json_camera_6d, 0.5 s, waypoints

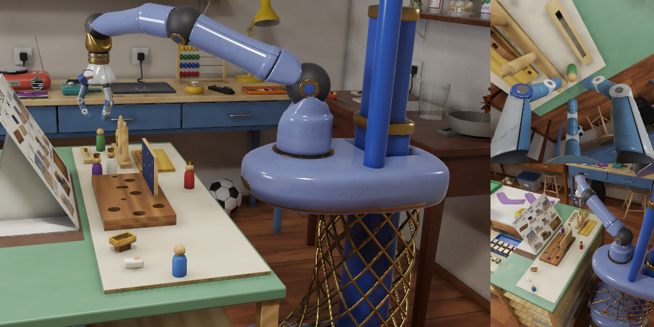R -424 -144 1791, -5 95 30, -68 -25 69, 38, tips 0 -27 146, 23 14 146, -23 14 147. Base. Camera 521, 4 -96 -29
{"arm": {"position": [-0.424, -0.144, 1.791], "rotation": [-0.732, 0.164, -0.661, -0.679, -0.251, 0.690], "gripper": 0.038, "thumb": [0.000, -0.027, 0.146], "index": [0.023, 0.014, 0.146], "middle": [-0.023, 0.014, 0.147]}, "base": [0.000, 0.000, 0.000]}

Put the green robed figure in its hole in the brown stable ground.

{"arm": {"position": [-0.429, -0.070, 1.815], "rotation": [-0.732, 0.169, -0.660, -0.680, -0.241, 0.693], "gripper": 0.038, "thumb": [0.000, -0.027, 0.147], "index": [0.022, 0.013, 0.147], "middle": [-0.023, 0.014, 0.147]}, "base": [0.000, 0.000, 0.000]}
